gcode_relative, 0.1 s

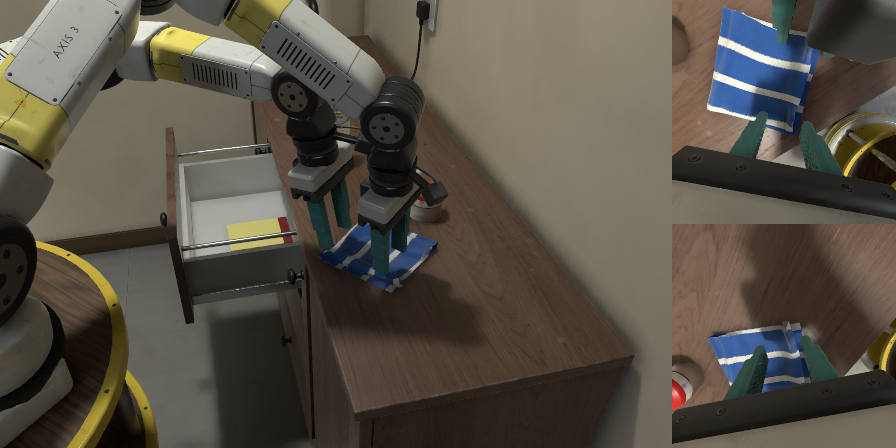R 578 -392 284, 12 2 -99, -99 6 -12, 46. L 585 -284 284, 8 -14 -99, -100 3 -9, 45. Camera -87 -698 884, 68 42 -60, 52 -85 0

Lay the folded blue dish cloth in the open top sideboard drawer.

T1 G91 G1 X-0.1 Y0.3 Z4.4
T2 G91 G1 X0.6 Y-0.2 Z4.6
